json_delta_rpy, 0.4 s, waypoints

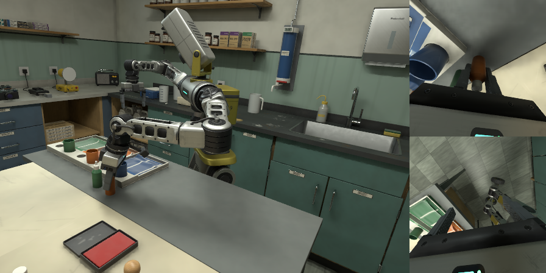R 330 -290 162, -4 8 -100, -91 -41 0, 109. L 433 346 37, 23 -7 -97, 28 96 0, 31. Base. Camera 380 1145 466, -30 -90 -31, -95 29 7

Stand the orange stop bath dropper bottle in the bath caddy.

{"right": {"position": {"x": -0.1, "y": 0.1, "z": -0.1}, "rotation": {"roll": 0.4, "pitch": -0.4, "yaw": 0.2}}, "left": {"position": {"x": 0.3, "y": 0.3, "z": 23.3}, "rotation": {"roll": -0.1, "pitch": 0.0, "yaw": 0.1}, "grip": 0.24}, "base": {"forward": -0.6, "left": 0.0, "turn_left": 0.0}}
